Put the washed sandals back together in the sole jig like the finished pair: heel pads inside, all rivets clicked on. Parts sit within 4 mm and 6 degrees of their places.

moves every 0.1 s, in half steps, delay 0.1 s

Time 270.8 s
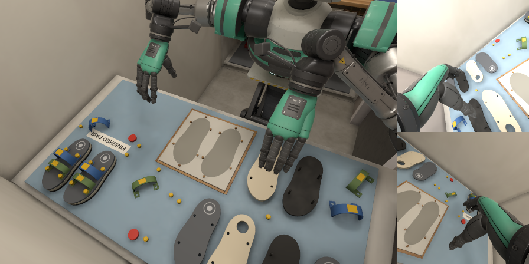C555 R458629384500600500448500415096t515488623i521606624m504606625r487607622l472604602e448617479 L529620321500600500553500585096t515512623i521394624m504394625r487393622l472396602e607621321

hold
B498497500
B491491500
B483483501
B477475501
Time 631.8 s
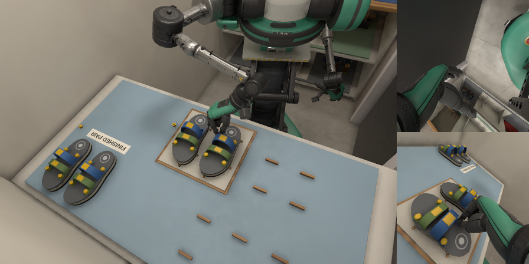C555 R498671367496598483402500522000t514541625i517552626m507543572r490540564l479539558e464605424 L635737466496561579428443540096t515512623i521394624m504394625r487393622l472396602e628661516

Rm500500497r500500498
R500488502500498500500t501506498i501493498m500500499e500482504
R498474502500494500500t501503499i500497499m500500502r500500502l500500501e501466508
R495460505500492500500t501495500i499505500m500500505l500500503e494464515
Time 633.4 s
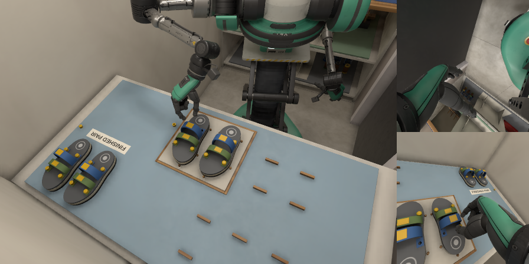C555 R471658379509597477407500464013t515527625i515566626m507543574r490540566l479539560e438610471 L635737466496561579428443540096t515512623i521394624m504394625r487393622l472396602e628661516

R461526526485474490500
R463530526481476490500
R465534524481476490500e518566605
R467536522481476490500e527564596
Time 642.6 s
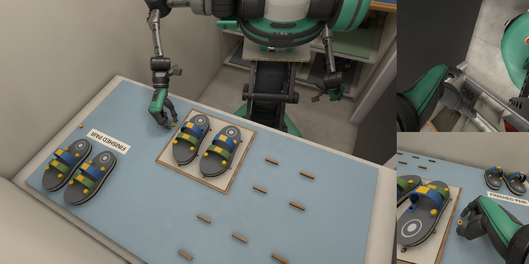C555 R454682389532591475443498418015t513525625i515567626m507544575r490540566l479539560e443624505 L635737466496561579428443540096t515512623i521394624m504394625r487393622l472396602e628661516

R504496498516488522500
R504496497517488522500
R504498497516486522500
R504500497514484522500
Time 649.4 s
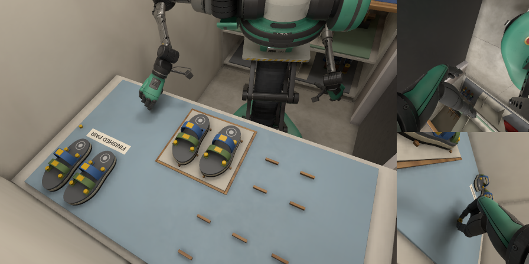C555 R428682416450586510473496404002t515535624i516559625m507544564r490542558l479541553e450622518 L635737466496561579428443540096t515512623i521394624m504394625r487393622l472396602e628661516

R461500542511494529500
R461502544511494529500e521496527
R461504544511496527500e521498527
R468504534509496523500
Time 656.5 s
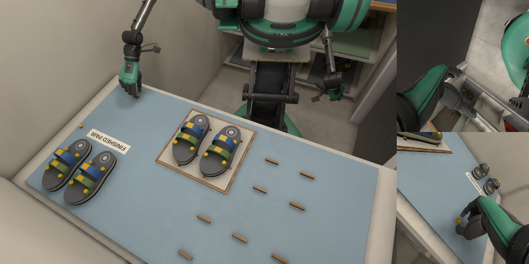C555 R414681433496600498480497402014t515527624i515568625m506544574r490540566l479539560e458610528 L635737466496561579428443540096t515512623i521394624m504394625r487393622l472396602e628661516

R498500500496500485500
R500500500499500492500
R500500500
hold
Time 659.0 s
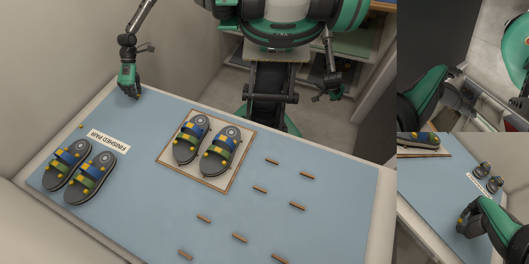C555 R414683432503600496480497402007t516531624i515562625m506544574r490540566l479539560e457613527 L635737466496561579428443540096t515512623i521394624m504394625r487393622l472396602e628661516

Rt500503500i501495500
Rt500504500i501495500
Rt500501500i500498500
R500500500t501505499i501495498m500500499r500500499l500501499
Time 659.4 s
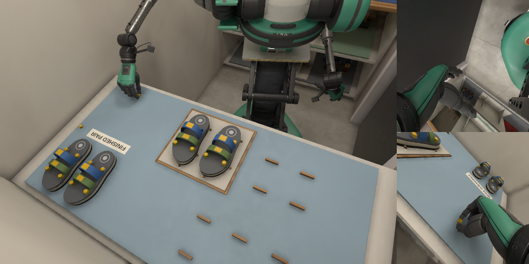C555 R414683432503600496480497402003t515533625i516558626m506544574r490540566l479539560e457613527 L635737466496561579428443540096t515512623i521394624m504394625r487393622l472396602e628661516

Rt501507498i501493497m500500497r500500497l500500497
Rt500508498i501492498l501500497
Ri501493498m500500497r500500497l501500497
Rm500500497r500500497l501501497
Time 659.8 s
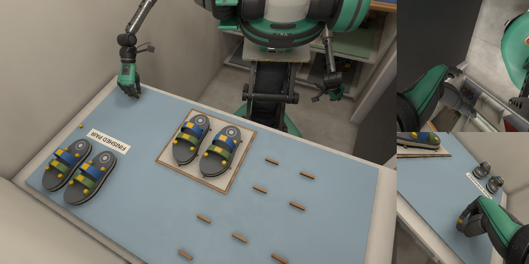C555 R414683432503600496480497402002t515533624i516557626m506544571r490540563l479539557e457613527 L635737466496561579428443540096t515512623i521394624m504394625r487393622l472396602e628661516

R500498500t501508498m500500497
R500496500m500500497r500500497l500500498
R500492500
R500492500m500500497r500501498l500501498
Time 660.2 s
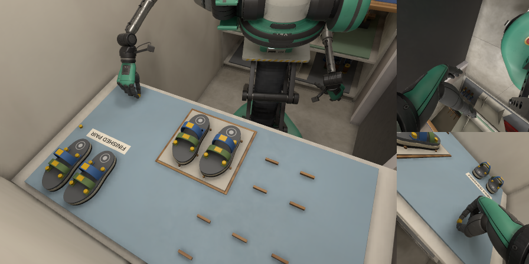C555 R414682432503600496480497402002t515534624i516557626m507544568r490540560l479540554e457612527 L635737466496561579428443540096t515512623i521394624m504394625r487393622l472396602e628661516

R500494500
hold
Rr500501499l500501499
hold
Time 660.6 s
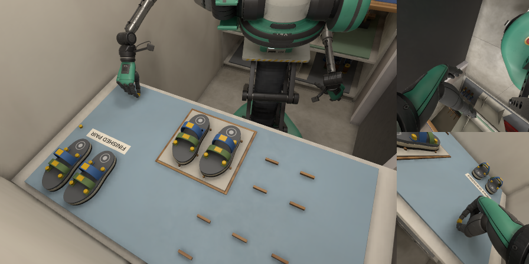C555 R414681432503600496480497402002t515534624i516557626m507544565r490541558l479541552e457612527 L635737466496561579428443540096t515512623i521394624m504394625r487393622l472396602e628661516

R500500498500500502500
R500500498501500508500
R502498498504500515500
R504498498507500523500
R506500499509502529500
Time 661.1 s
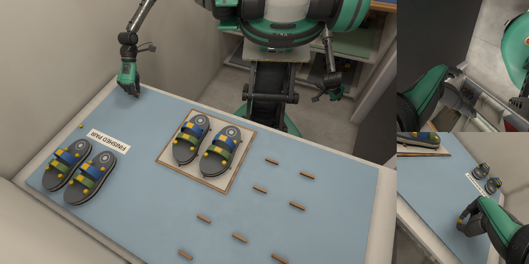C555 R414681432495600498480497402002t515534624i516557626m507544565r490542558l479541552e457609527 L635737466496561579428443540096t515512623i521394624m504394625r487393622l472396602e628661516

R508502499508502533500
R508502499508500533500
R506502499508498533500
R506500497508500535500
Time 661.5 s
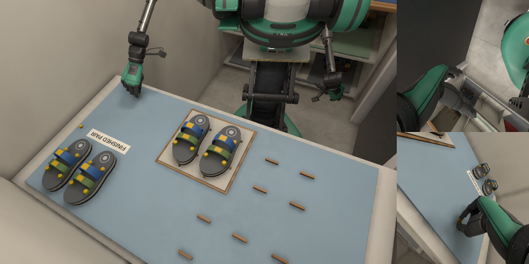C555 R414682432472596504480499402002t515534624i516557625m507544565r490542558l479541552e458603527 L635737466496561579428443540096t515512623i521394624m504394625r487393622l472396602e628661516

R506502497508500535500t502507498i501494498r500501500
R506502499508500535500t502506498i501495498l500500501e499534508
R504502498508500533500t501505499i500496499m500500501r500500501l500499501e498534504
R504500497508502533500m500500502r500499502l500499502
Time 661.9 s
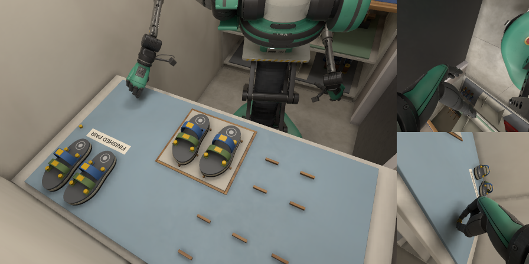C555 R415682432449585509480499402002t516534624i516557625m507544565r490542558l478541552e458610529 L635737466496561579428443540096t515512623i521394624m504394625r487393622l472396602e629661516

R504502498510502535500
R504502498510500535500
R506502499508500533500
R506504499508500533500
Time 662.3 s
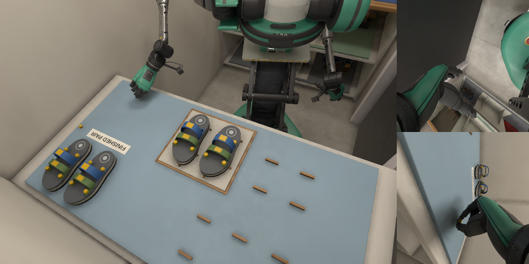C555 R415682432430569515480500402002t516534625i516558626m507544567r490541560l478540554e456613526 L635737465496561579428443540096t515512623i521394624m504394625r487393622l472396602e629661516

R504506498508500535500
R504508498508500535500
R504508500508500533500
R502508500508500533500e474514463
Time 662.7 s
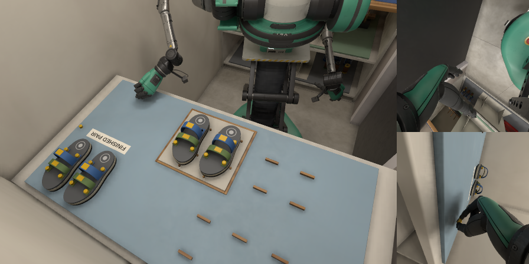C555 R416682432415549518479500402002t516534625i516558626m507544567r490541560l478540554e450615519 L635737466496561579428443540096t515512623i521394624m504394625r487393622l472396602e628661516

R502508500505500525500t500505498i501494498
R502508498502500514500t500507498i501492498
R500506500t500506498i501493498m500500499
R500506500t500505499i501495499m499500500
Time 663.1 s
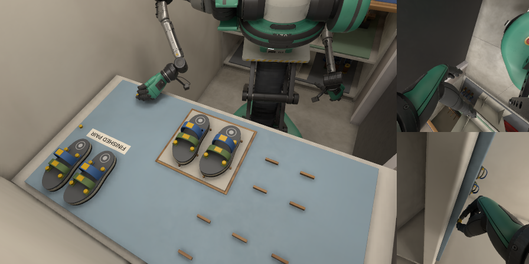C555 R416683432408535519479500402001t516534624i516557626m507544567r490541560l478540554e447617514 L635737465496561579428443540096t515512623i521394624m504394625r487393622l472396602e628661516

Rm500500501
Rl501500501
Rr500500501
hold
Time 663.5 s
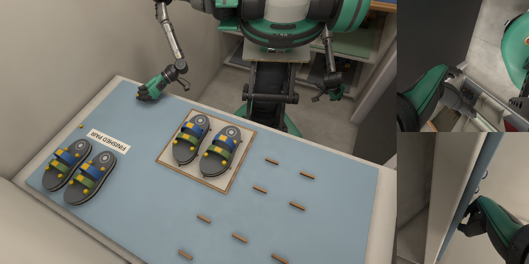C555 R416684432408535519479500402002t515534624i516557626m507544568r490541560l479540554e447617514 L635737466496561579428443540096t515512623i521394624m504394625r487393622l472396602e628661516

Rt501504499i501496499
Rt500501500i500499500r500500499
Rt500499500i500501500
Rt500499500i500501500
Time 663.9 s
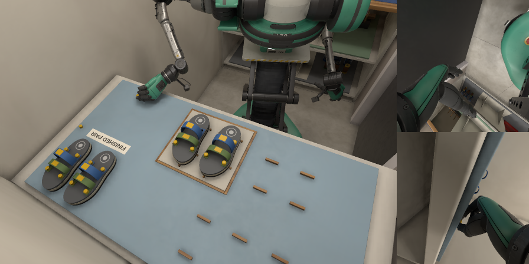C555 R416684432408535519479500402003t515534625i516558627m507544568r490541560l479540555e447617514 L635737466496561579428443540096t515512623i521394624m504394625r487393622l472396602e628661516

Rt500498500i500502500
Rt500497500i499503500
Rt500494500i499507500m500500501r500500501
Rt500493500i499508499m500499503r500500502l500500502
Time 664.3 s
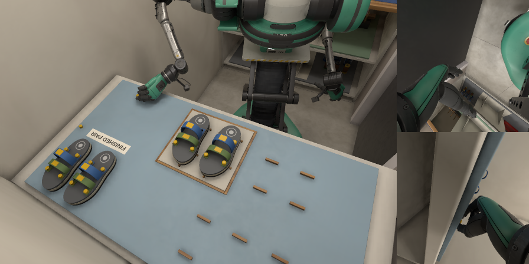C555 R416684432408535519479500402007t515531625i516561626m507544568r490541560l479540555e447617514 L635737466496561579428443540096t515512623i521394624m504394625r487393622l472396602e628661516

Rt500496500m500499504r500500503l500498503
Rr500500503
Ri500501500m500500502l500499502
Rm499500502r500500502l500500502
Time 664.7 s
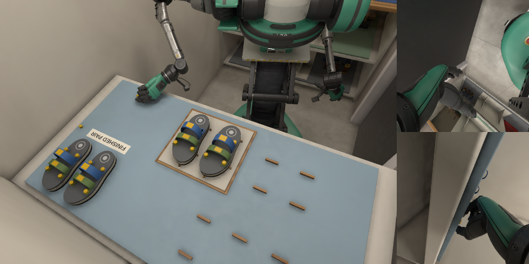C555 R416684432408535519479500402015t515526625i515568626m507543573r490541564l479539559e447617514 L635737466496561579428443540096t515512623i521394624m504394625r487393622l472396602e628661516

Rr500500502
hold
Rr500499501
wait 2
R500494500499500494500
R498488500498500486500t501501500i500499500
R498482500495502477500
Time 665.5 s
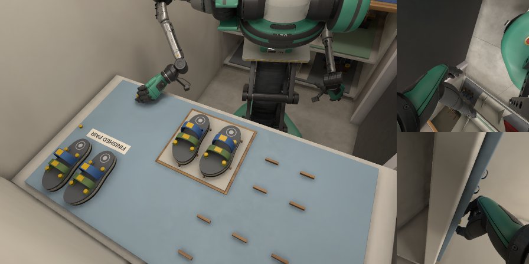C555 R416684432409538519479501402015t515526625i515568626m506543574r490540566l479539559e448617516 L635737465496561579428443540096t515512623i521394624m504394625r487393622l472396602e628661516

R498480502493504473500t500501500
R496482502491508471500
R494486501491510471500
R494488501491512471500e514506520
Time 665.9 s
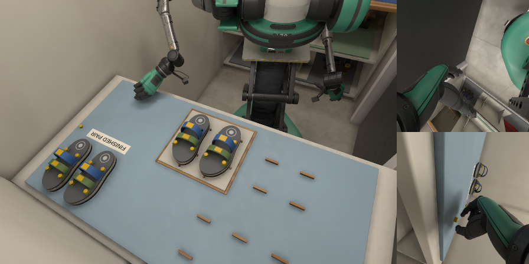C555 R415681432420556521475500403013t515527625i516567626m506543574r490540566l479539559e453615522 L635737466496561579428443540096t515512623i521394624m504394625r487393622l472396602e628661516

R494490501489514471500
R494492501490514469500
R494494503491512471500
R494492501489516476500
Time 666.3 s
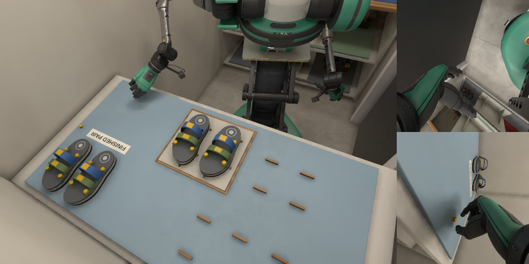C555 R414679432436574523466500406013t515527625i516567626m506543574r490540566l479539559e455616525 L635737466496561579428443540096t515512623i521394624m504394625r487393622l472396602e628661516

R496494500486520482500
R496496502484524486500
R496498502483526488500
R496500502483526488500
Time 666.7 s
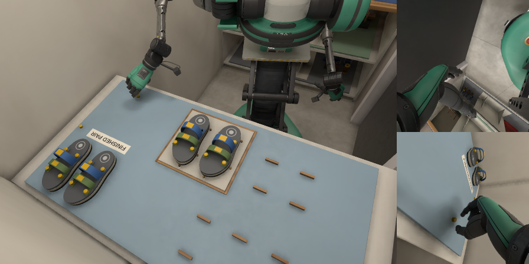C555 R414679433450584523452495413013t515527625i516567626m506543574r490540566l479539559e455618525 L635737466496561579428443540096t515512623i521394624m504394625r487393622l472396602e628661516

R496500500485526488500
R498500500485526488500e498518496
R500498500483528488500
R500498502483528488500
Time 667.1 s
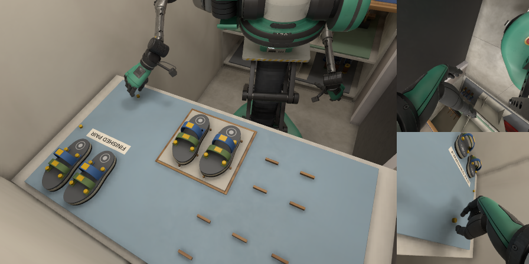C555 R414679433463590521435491425013t515527625i516567626m506543574r490540566l479539559e454621525 L635737466496561579428443540096t515512623i521394624m504394625r487393622l472396602e629661516

R498498502483526490500
R498500502485526490500
R498498500485526488500
R498498500483526488500
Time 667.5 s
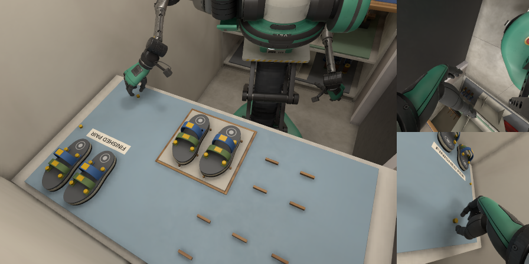C555 R414679433474595516420489441013t515527625i516567626m506543574r490540566l479539559e454623524 L635737466496561579428443540096t515512623i521394624m504394625r487393622l472396602e628661516

R498500502483526488500
R498500504483526488500
R498500502485526488500e500516500
R498500502485528488500
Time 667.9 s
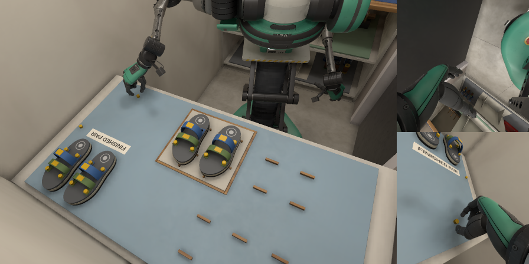C555 R414679433485599508410490458013t515527625i516567626m506543574r490540566l479539559e454625524 L635737466496561579428443540096t515512623i521394624m504394625r487393622l472396602e628661516

R498500502483528490500
R498502504483526490500
R500500504483526490500
R500500504485526492500
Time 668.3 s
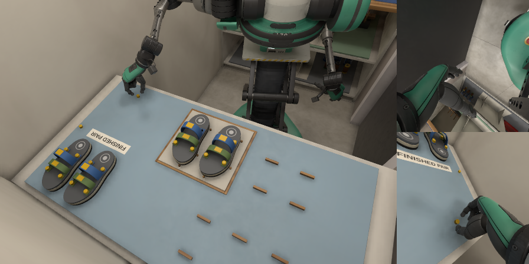C555 R414680433494600498403494478013t515527625i516567626m506543574r490540566l479539559e455627524 L635737466496561579428443540096t515512623i521394624m504394625r487393622l472396602e628661516

R500500502487526494500
R500500500488522499500
R500502500492518501500e500512498
R502502502496510500500e500510500
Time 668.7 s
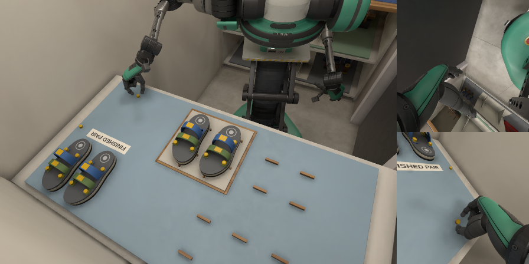C555 R414680433496599489400496497013t515527625i516567626m506543574r490540566l479539559e455629524 L635737466496561579428443540096t515512623i521394624m504394625r487393622l472396602e629661516

hold
hold
hold
R498506498
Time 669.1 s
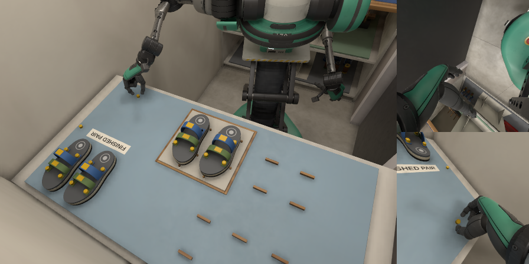C555 R414680433496599488400496500013t515527625i516567626m506543574r490540566l479539559e455629524 L635737466496561579428443540096t515512623i521394624m504394625r487393622l472396602e628661516

R497514496
R496514498
R500510500
hold
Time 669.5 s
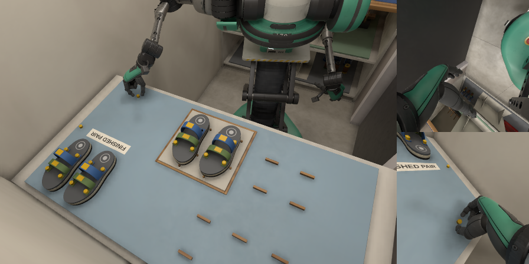C555 R413683433496599488400496499013t515527625i516567626m506543574r490540566l479539559e454629524 L635737465496561579428443540096t515512623i521394624m504394625r487393622l472396602e628661516

R500502500
hold
R500502500
hold
hold
R500504500t501500500
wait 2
Rt500505500i500495500
hold
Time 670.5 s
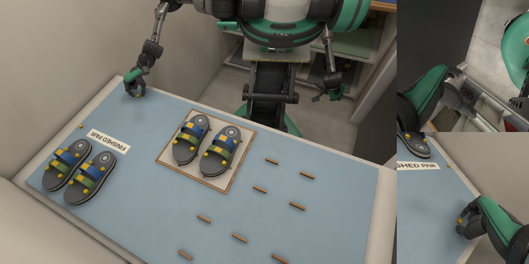C555 R414683433496599488400496499013t515527624i516567626m506543574r490540566l479539559e454629524 L635737466496561579428443540096t515512623i521394624m504394625r487393622l472396602e629661516

Rt500505500i500494500
Rt500506500i500494500
Ri500494500
Rt500506500i500494500
